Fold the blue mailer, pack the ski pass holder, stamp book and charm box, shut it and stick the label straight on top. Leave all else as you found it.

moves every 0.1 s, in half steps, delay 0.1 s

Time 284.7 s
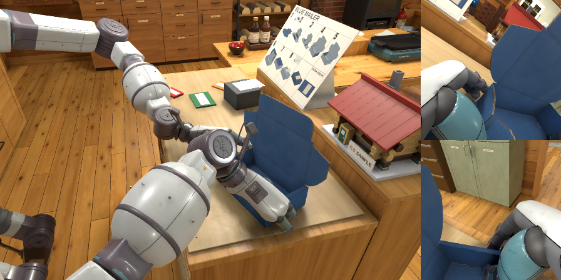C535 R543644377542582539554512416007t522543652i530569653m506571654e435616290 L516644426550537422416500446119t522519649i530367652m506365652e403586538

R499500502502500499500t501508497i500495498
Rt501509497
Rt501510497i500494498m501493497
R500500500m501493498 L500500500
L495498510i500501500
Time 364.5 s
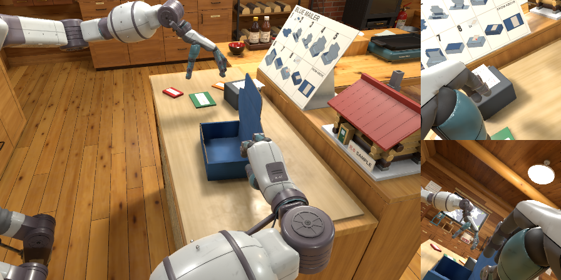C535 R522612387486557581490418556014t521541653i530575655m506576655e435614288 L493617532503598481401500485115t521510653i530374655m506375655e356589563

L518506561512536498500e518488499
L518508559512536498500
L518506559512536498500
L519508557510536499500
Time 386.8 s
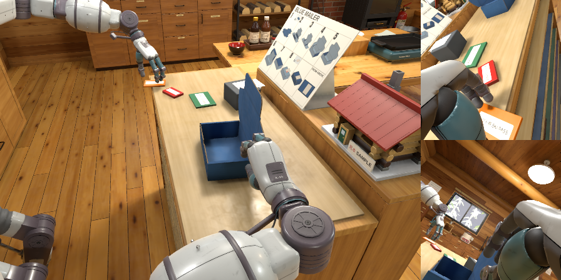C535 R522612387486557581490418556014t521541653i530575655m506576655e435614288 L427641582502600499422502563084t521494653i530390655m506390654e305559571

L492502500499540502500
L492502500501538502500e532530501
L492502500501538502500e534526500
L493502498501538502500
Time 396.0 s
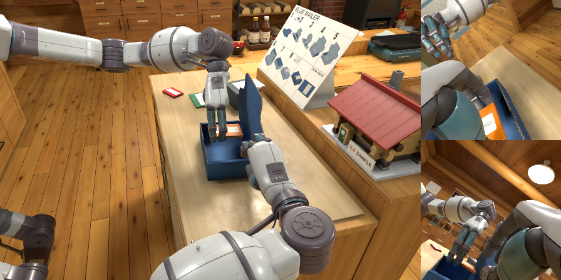C535 R522612387486557581490418556014t521541653i530575655m506576655e435614288 L502626442500600499487501599063t522483653i530401655m505400655e409598526

hold
hold
hold
L500516500
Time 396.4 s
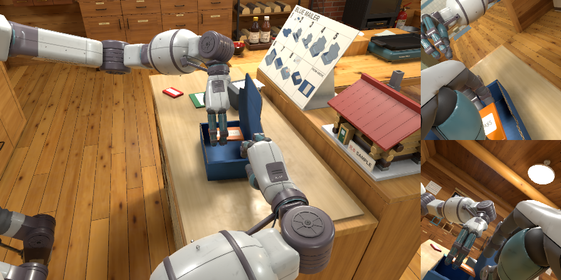C535 R522612387486557581490418556014t521541653i530575655m506576655e435614288 L502627441500600498487502599063t522483653i530401655m505400655e410599524

L500536500
L499558502
L499564502
L498558501
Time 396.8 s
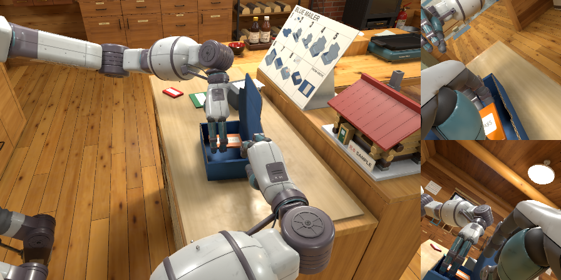C535 R522612387486557581490418556014t521541653i530575655m506576655e435614288 L502638441500600498487502599063t522483653i530401655m505400655e408604524

L499540498
L499524498
L500514500
L500512500
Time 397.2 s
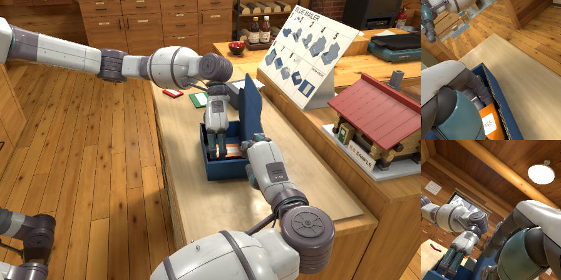C535 R522612387486557581490418556014t521541653i530575655m506576655e435614288 L502644441500600498487502599063t522483653i530401655m505400655e407607523

L500512500
L500508500
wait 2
Lt500490499i500507499m500504499
Lt501500500i500501500m500501500
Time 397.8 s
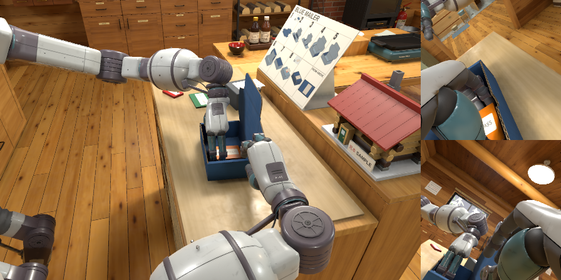C535 R522612387486557581490418556014t521541653i530575655m506576655e435614288 L502646441500600499487501599063t522483653i530401655m505400655e406607523

Lt500501500i500499500m500499500
hold
Lt499500500i500499500m500499500
L500502500t500501500i500499500m500499500
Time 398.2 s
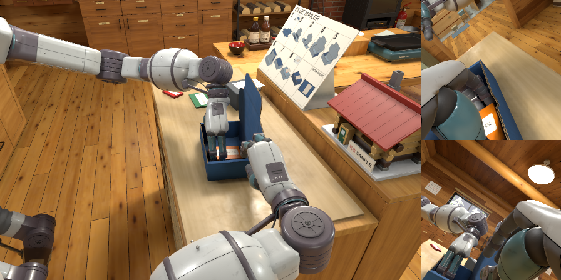C535 R522612387486557581490418556014t521541653i530575655m506576655e435614288 L502646441500600499487501599066t522485653i530399655m505398655e406607522

Lt500505500i500495500m500495500
Lt500508500i500492500m500493500
Lt500509500i500494500m500495500
Lt500507500i500498500
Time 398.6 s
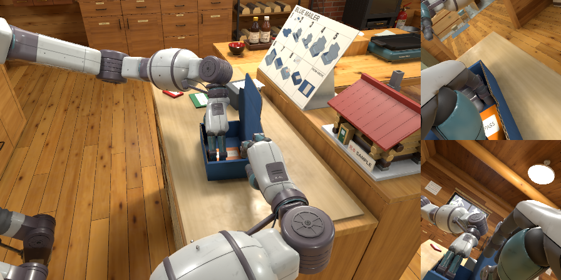C535 R522612387486557581490418556014t521541653i530575655m506576655e435614288 L502646441500600499487501599074t522488653i530394655m505394655e406607522

Li500501500
hold
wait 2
L500496500t500500499
L501490502t500499500e502490506
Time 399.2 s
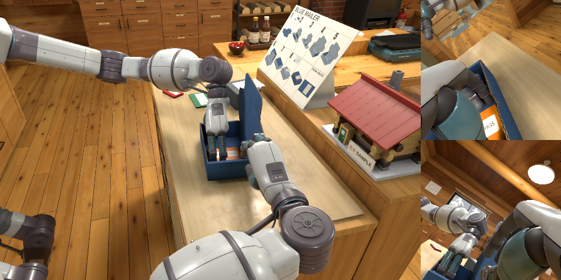C535 R522612387486557581490418556014t521541653i530575655m506576655e435614288 L502646441500600499487501599082t521494653i530392655m505392655e406607522

L501476502t500498500
L503458503t500498501
L503458503t500498500
hold
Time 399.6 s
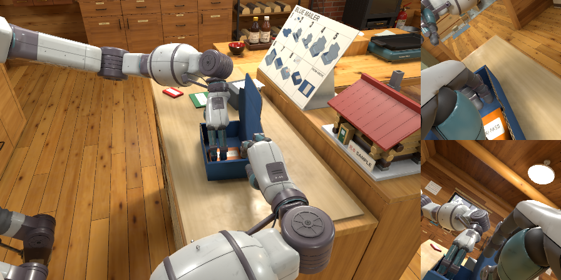C535 R522612387486557581490418556014t521541653i530575655m506576655e435614288 L502639441501600498487502599080t522493653i530392655m505392655e407605523

L500496500
hold
hold
hold
L500478500t500502500i500498500m500499500
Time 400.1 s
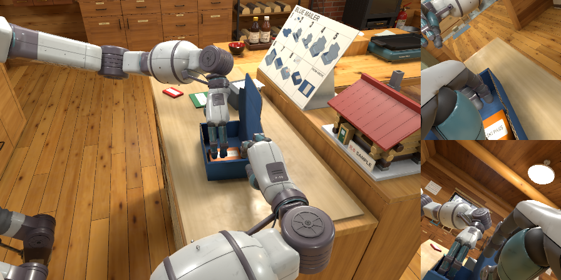C535 R522612387486557581490418556014t521541653i530575655m506576655e435614288 L502638441500600498487502599079t522491653i530392655m505392655e408604524

L499456502t500505500i500495500m500495500
L498432515t500509500i500492500m500492500
L495430533t500511500i500490500m501489500
L496446562t500511500i500489500m501489500e487468533
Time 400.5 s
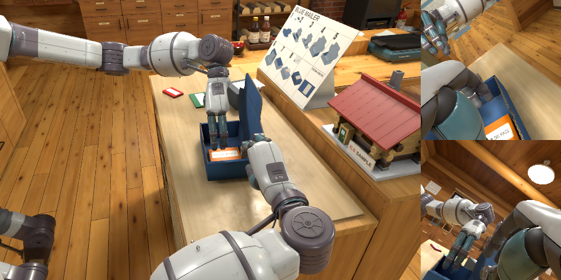C535 R522612387486557581490418556014t521541653i530575655m506576655e435614288 L502628443501600498487502599091t522498653i530386655m505386655e408601525

L494472585t500510500i500489500m500489500e475476541
L491492597t500510499i500494500m500489500e465486544
L485500596499498502500t500510497i500491497m500489498e460494541
L487502596t500510496i500491496m500491497e460494541
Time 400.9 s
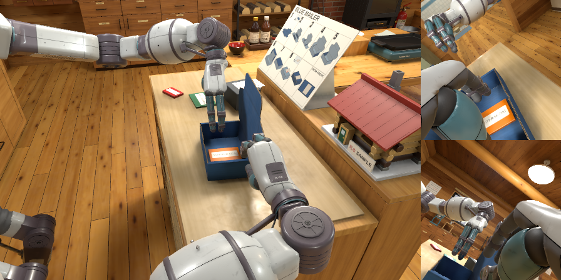C535 R522612387486557581490418556014t521541653i530575655m506576655e435614288 L499623463500600498486502599119t521513652i530374655m506370655e402596535

L490502599500496500500i500488495e461492539
L493504600502494501500e463492536
L493500600501492502500e462488534
L491502601500492500500
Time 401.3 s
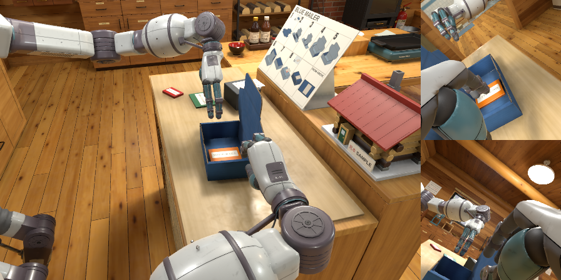C535 R522612387486557581490418556014t521541653i530575655m506576655e435614288 L498623481500600498483502599119t521520649i530368653m506365652e395594541

L489504603500490500500
L484508601502490501500
L484508599502490501500t500499500
L483510597500492500500e462488528
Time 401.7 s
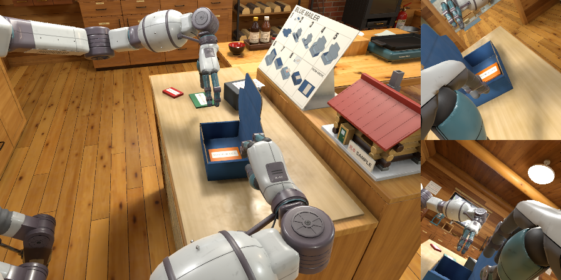C535 R522612387486557581490418556014t521541653i530575655m506576655e435614288 L495624505500600498475502597119t521519649i530368653m506365652e385593549

L485512596500492500500e466488525
L487516596502492499500e470490519
L486522594502494499500e475494516
L486534592e479498513
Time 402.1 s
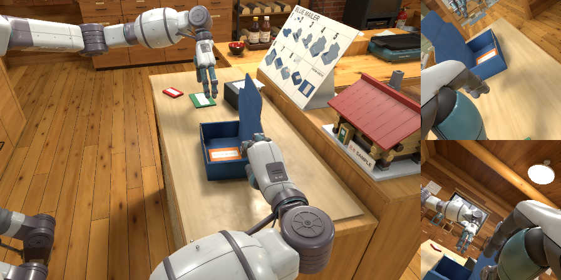C535 R522612387486557581490418556014t521541653i530575655m506576655e435614288 L492627523501600498471502596119t521518650i530368653m506365652e380591553

L484546584501498502500e482504510
L486544565e487506506
L490532543e490504503
L494514521
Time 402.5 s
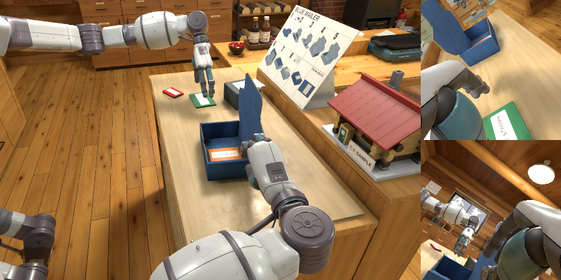C535 R522612387486557581490418556014t521541653i530575655m506576655e435615288 L489636539500600497470502595119t521518650i530368653m506365652e376592555

L498504507502500499500
hold
hold
L499514498
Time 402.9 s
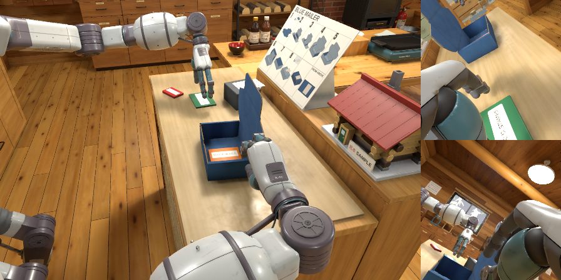C535 R522612387486557581490418556014t521541653i530575655m506576655e435614288 L488636540500600498470502595119t521518650i530368653m506365652e375592555

L499530496
L500540494
L503538495
L501530496
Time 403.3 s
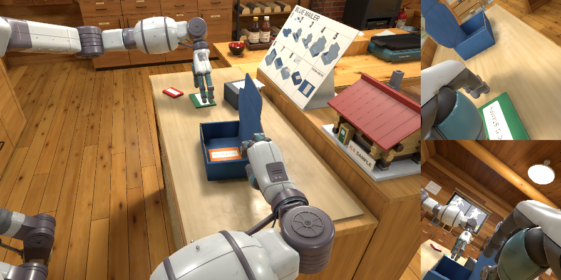C535 R522612387486557581490418556014t521541653i530575655m506576655e435614288 L488642539500600498470502595119t521518650i530368653m506365652e375594554

L499522498
L499516498
L499514498
hold
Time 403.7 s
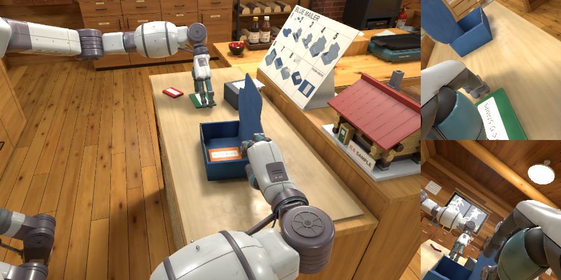C535 R522612387486557581490418556014t521541653i530575655m506576655e435614288 L488647539500600498470502595119t521518650i530368653m506365652e375596553

hold
hold
Lt500498501i500504501m500502501
Lt500495502i500507502m500506502
Lt500491503i500507501m500509502
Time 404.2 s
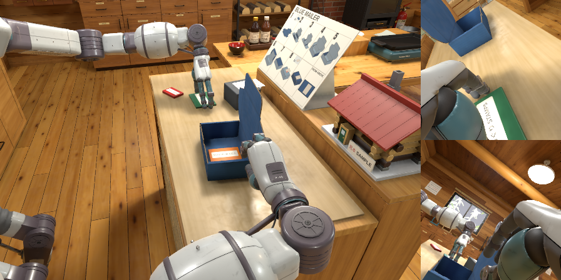C535 R522612387486557581490418556014t521541653i530575655m506576655e435614288 L488647539500600498470502595119t521517650i530374655m506367653e375596553

Lt500499500i500498500m500511502
Lt500496501i500498500m500499500
Lt500490503i500503501m500498500
L501504502t500484504i500510503m500499500
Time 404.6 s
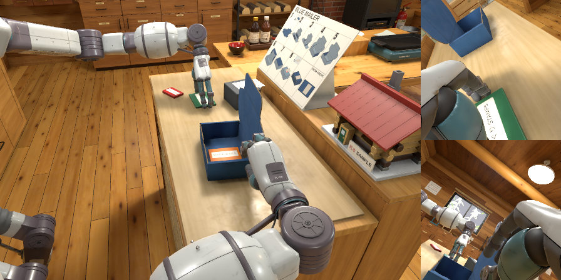C535 R522612387486557581490418556014t521541653i530575655m506576655e435614288 L488647539501600498470502595119t521516650i530373655m506372654e375596553

Lt500484504i500512503m500502500
Li500513503m500505501
Lt500481505i499519502m500510501
Li499518502m500508501
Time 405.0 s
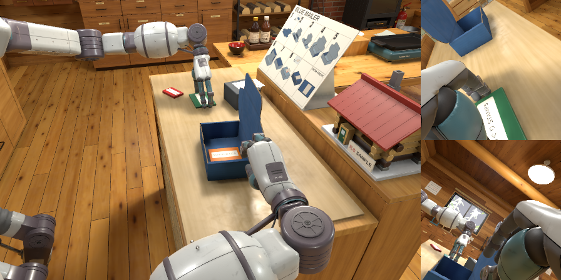C535 R522612387486557581490418556014t521541653i530575655m506576655e435614288 L489647539500600498469502595119t521514652i530375655m506373654e375596553

Lt500479505
hold
hold
L500506500
L500504500
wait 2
